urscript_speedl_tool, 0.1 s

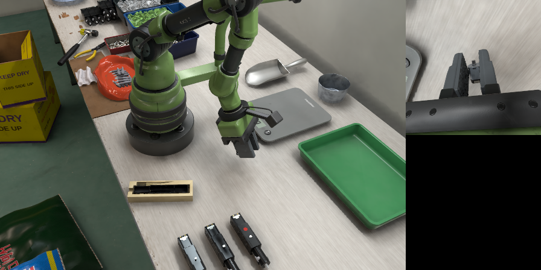R 103 639 659, 35 92 -16, -43 0 -90, 18. Camera 696, 0 67 74, 100 1 0

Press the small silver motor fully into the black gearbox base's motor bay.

speedl(in_tool([-0.005, 0.094, -0.002, -0.53, -0.01, 1.30]), a=5)
rq_move(227)
